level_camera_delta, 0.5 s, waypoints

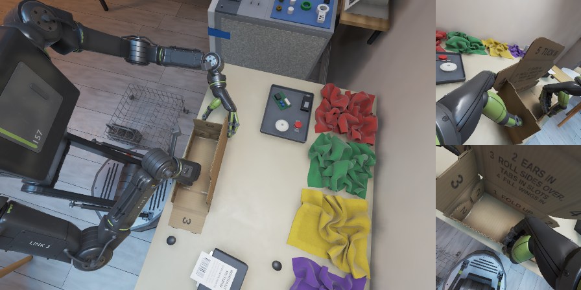R -126 769 225, -32 89 31, 90 39 -19, 0, tips 13 32 123, 20 43 121, 4 47 123, -13 47 122, -28 49 109. L -16 714 351, -41 52 -75, -88 0 48, 93, tips 15 5 124, 21 -102 125, 4 -103 125, -13 -103 122, -28 -102 104. Base. Camera 1615, -1 93 37, 100 1 0

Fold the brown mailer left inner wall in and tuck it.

R499506500500500502500t504535483i498484491m501497498r500500501l500500500 L492504480500493500498t501499500i500502501m500501500r500500500l500501500 B500500500
